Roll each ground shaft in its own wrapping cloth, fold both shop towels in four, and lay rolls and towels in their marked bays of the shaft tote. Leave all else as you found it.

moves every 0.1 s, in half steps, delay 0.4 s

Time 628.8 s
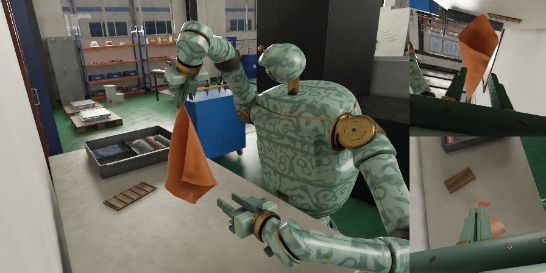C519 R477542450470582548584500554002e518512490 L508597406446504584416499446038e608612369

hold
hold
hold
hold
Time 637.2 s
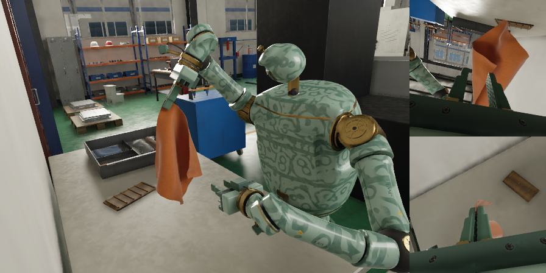C519 R468542443445582482468499595002e493512524 L504595422451512586413499451032e599613370

R498498501500492500500 L501498508
L500498504
R502498499500498500500
hold
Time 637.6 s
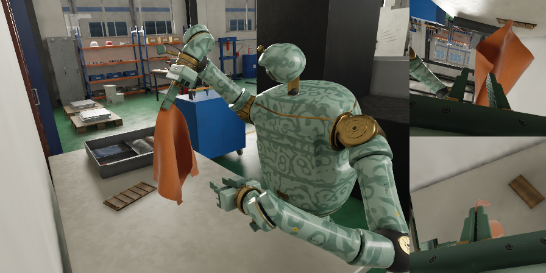C519 R467542443448582475456500590002e490514527 L503595425452513587412499452032e598613371

R501498502
hold
hold
hold
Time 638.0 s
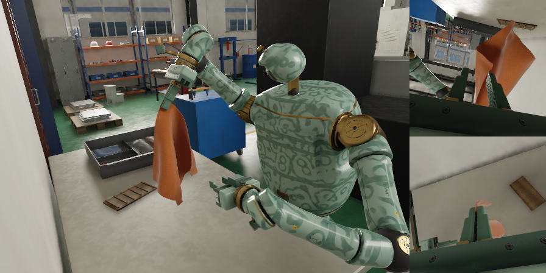C519 R467542443449582473453500588002e489515527 L503594426452513587412500452032e597613371

hold
hold
hold
hold
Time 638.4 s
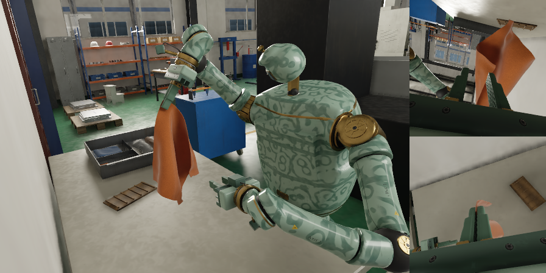C519 R467542443449582473453500588002e489515528 L503594426452513587412500452032e597613371

hold
hold
hold
hold
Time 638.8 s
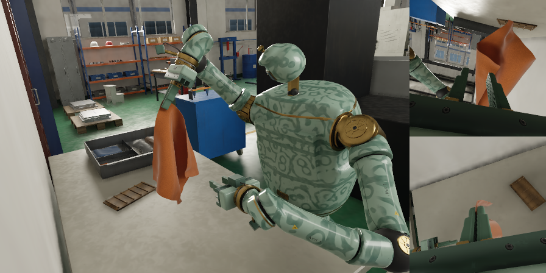C519 R467542443449582473453500589002e489515528 L503594426452513587412500452032e597613371

hold
hold
hold
hold
